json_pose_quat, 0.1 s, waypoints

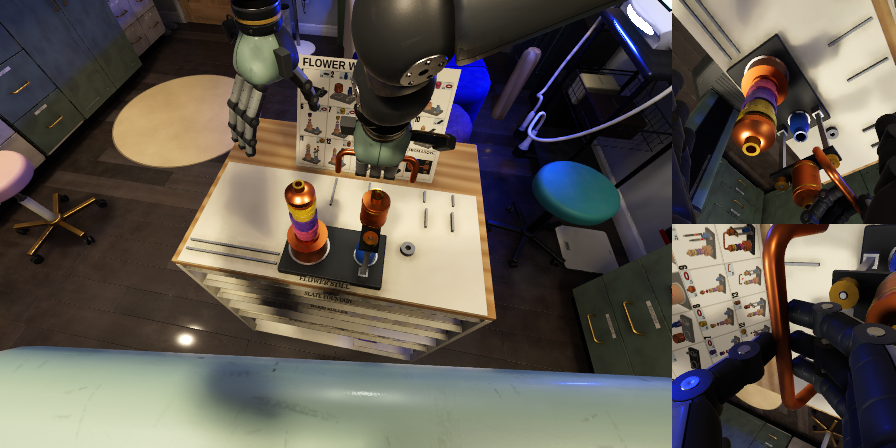R 495 -54 1160, 49 -6 -87, -86 12 -49, 5, tips 0 -13 144, 23 10 147, 0 10 146, -23 10 146. L 530 119 1198, 0 0 -100, 69 -72 0, 126, tips 0 76 144, 23 -74 147, 0 -74 147, -23 -74 147. Base. Head 3 58. Camera 125 3 1516, 53 2 -85, 5 -100 0
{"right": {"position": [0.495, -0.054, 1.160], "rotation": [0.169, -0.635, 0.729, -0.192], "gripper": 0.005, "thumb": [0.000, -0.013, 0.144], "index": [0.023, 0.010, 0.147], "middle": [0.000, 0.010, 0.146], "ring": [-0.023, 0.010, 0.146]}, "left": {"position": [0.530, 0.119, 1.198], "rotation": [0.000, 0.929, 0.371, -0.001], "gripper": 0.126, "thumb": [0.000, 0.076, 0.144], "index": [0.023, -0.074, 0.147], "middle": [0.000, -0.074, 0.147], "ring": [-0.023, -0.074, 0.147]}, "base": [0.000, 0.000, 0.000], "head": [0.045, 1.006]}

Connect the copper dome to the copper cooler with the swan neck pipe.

{"right": {"position": [0.461, -0.015, 1.190], "rotation": [0.226, -0.618, 0.709, -0.253], "gripper": 0.000, "thumb": [0.000, 0.010, 0.133], "index": [0.023, -0.003, 0.141], "middle": [0.000, -0.002, 0.141], "ring": [-0.023, -0.002, 0.141]}, "left": {"rotation": [-0.003, 0.928, 0.373, 0.000], "middle": [0.000, -0.073, 0.147]}}
